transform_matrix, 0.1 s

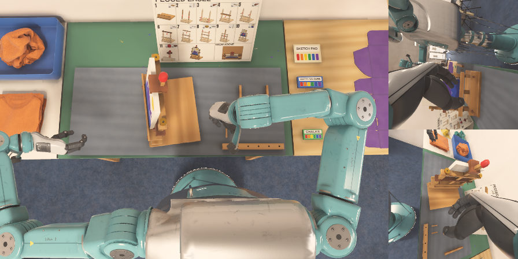R 325 -20 380, -23 -26 -94, 63 70 -35, 32, tips 15 24 124, 24 71 125, 6 71 125. L 318 480 249, 51 -38 -77, 42 89 -17, 36, tips 15 -21 125, 24 -72 126, 7 -72 126. Base. Camera 178 80 1154, 18 -1 -98, -1 -100 0
right matrix: -0.741 0.630 -0.231 0.325 0.671 0.695 -0.258 -0.020 -0.002 -0.346 -0.938 0.380; gripper: 0.032; thumb: 0.015 0.024 0.124; index: 0.024 0.071 0.125; middle: 0.006 0.071 0.125
left matrix: -0.750 0.418 0.513 0.318 0.235 0.893 -0.384 0.480 -0.619 -0.168 -0.768 0.249; gripper: 0.036; thumb: 0.015 -0.021 0.125; index: 0.024 -0.072 0.126; middle: 0.007 -0.072 0.126
base: 0.000 0.000 0.000

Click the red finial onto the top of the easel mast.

done
